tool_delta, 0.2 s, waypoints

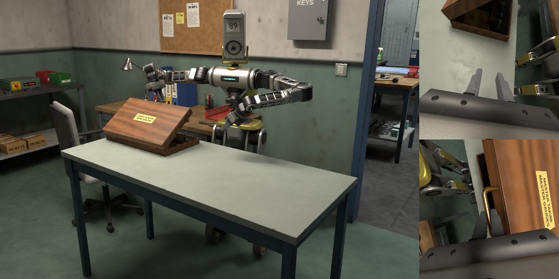R -296 449 2192, 33 93 -19, -61 5 -79, 10. L 74 522 1839, -55 71 44, 62 0 78, 30. Base. Camera 680, 0 30 95, 100 1 0

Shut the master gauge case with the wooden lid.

R497500498500499500492 L501500500500500500500 B500500500
